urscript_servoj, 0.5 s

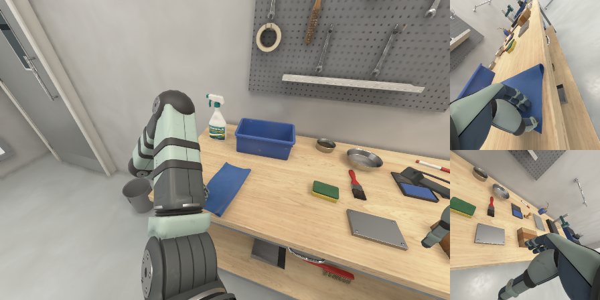R joints 140 -7 67 74 69 -20 -9, 529 56 266, 0 0 -100, 100 0 0, 81, tips 13 -10 103, 18 89 104, 3 90 105, -11 90 102. L joints 153 50 -96 119 -73 -13 -89, 181 508 15, 5 0 -100, -98 17 -5, 22, tips 13 -22 104, 17 -57 105, 3 -57 105, -10 -57 102. Torso joints 736. Camera 91 82 583, 35 72 -60, 90 -43 0
servoj([2.4473, -0.1157, 1.1628, 1.2854, 1.2129, -0.3404, -0.1555]) # right
rq_move(0) # right
set_thumb([0.013, -0.010, 0.103]) # right
set_index([0.018, 0.089, 0.104]) # right
set_middle([0.003, 0.090, 0.105]) # right
set_ring([-0.011, 0.090, 0.102]) # right
servoj([2.6762, 0.8664, -1.6742, 2.0807, -1.2684, -0.2295, -1.5479]) # left
rq_move(186) # left
set_thumb([0.013, -0.022, 0.104]) # left
set_index([0.017, -0.057, 0.105]) # left
set_middle([0.003, -0.057, 0.105]) # left
set_ring([-0.010, -0.057, 0.102]) # left
set_torso([0.736])

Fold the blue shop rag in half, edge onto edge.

servoj([2.4453, -0.1258, 1.1590, 1.2711, 1.2128, -0.3454, -0.1600]) # right
servoj([2.6735, 0.8963, -1.6597, 2.0615, -1.2573, -0.2176, -1.5529]) # left
rq_move(183) # left
set_thumb([0.013, -0.021, 0.104]) # left
